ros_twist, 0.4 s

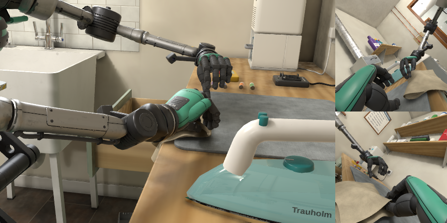R 572 15 212, 38 65 -65, 33 56 76, 0, tips 15 37 126, 24 52 126, 3 51 128, -12 47 122, -28 49 109. L 585 178 243, 14 -74 -66, -12 65 -75, 38, tips 15 -20 124, 21 -73 125, 4 -73 125, -12 -74 122, -28 -75 109. Camera 607 -720 471, -13 94 -31, 99 15 3

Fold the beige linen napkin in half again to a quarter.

right_twist: {linear: {x: 0.000, y: 0.000, z: 0.000}, angular: {x: 0.00, y: 0.00, z: 0.00}}
right_gripper: {position: 0.000}
right_thumb: {thumb_x: 0.000, thumb_y: 0.000, thumb_z: 0.000}
right_index: {index_x: 0.000, index_y: 0.000, index_z: 0.000}
right_middle: {middle_x: 0.000, middle_y: 0.000, middle_z: 0.000}
right_ring: {ring_x: 0.000, ring_y: 0.000, ring_z: 0.000}
right_little: {little_x: 0.000, little_y: 0.000, little_z: 0.000}
left_twist: {linear: {x: -0.015, y: -0.051, z: -0.018}, angular: {x: 0.15, y: 0.03, z: 0.00}}
left_gripper: {position: 0.037}
left_thumb: {thumb_x: 0.000, thumb_y: 0.000, thumb_z: 0.000}
left_index: {index_x: 0.000, index_y: 0.000, index_z: 0.000}
left_middle: {middle_x: 0.000, middle_y: 0.000, middle_z: 0.000}
left_ring: {ring_x: 0.000, ring_y: 0.000, ring_z: 0.000}
left_little: {little_x: 0.000, little_y: 0.000, little_z: 0.000}
